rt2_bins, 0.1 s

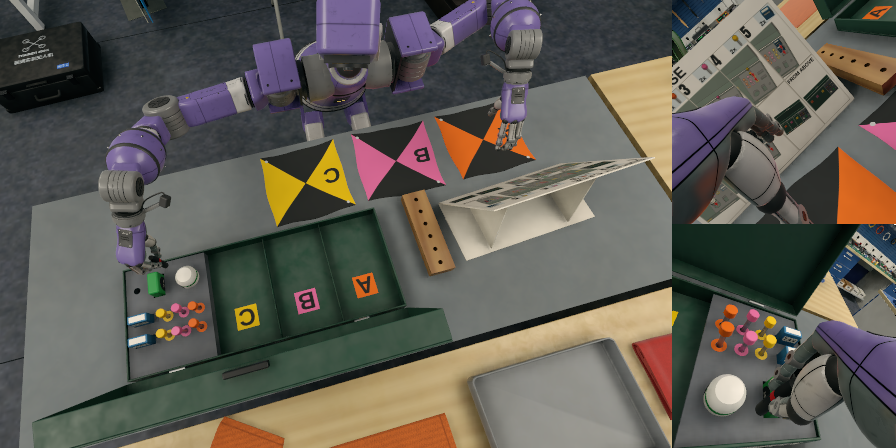R 498 -591 148, 0 1 -100, 91 -41 0, 7, tips 14 33 125, 25 54 126, 6 56 125, -10 43 56. L 339 378 152, 0 0 -100, -98 17 0, 96, tips 15 12 123, 21 -106 124, 4 -106 125, -13 -107 122. Base. Camera 861 -191 1022, -37 7 -93, 23 97 -2

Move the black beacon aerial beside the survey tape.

0 133 110 127 128 128 119 255 128 128 128 128 128 128 128 128 128 128 128 128 128 128 128 128 128 128 0 128 128 128 128 128 128 128 128 128 128 128 128 128 128 128
